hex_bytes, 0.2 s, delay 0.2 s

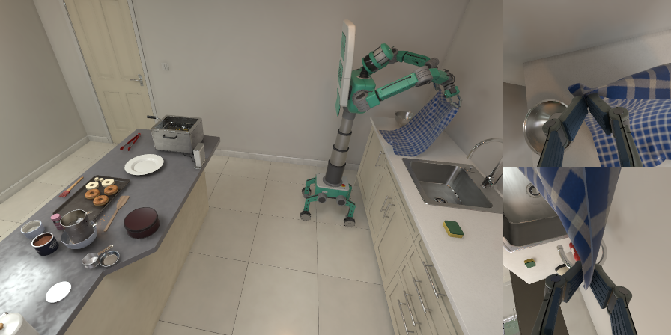R 1438 678 1707, 28 66 -70, 83 -53 -16, 3. L 1513 680 2083, 51 86 -10, -18 0 -98, 3. Base. Camera 1107, 1 58 81, 100 -1 0

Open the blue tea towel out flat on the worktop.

80A7FC80B7F47EC806FFF7FC80980B800800800FFF800800800
